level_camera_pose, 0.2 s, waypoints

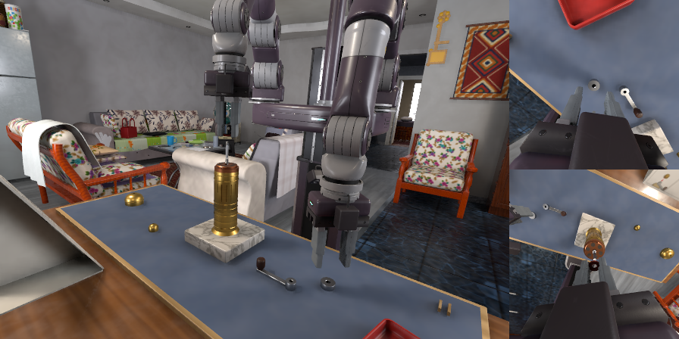R -56 63 581, 0 100 0, -99 0 14, 20. L 153 270 427, 0 100 0, -99 0 -10, 42. Base. Camera 344, 1 25 97, 100 -5 0
R486516395500600500401500514020 L538567357500600500401500490042 B500500500

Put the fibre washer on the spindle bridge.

R486516395500600500401500514015 L538569357
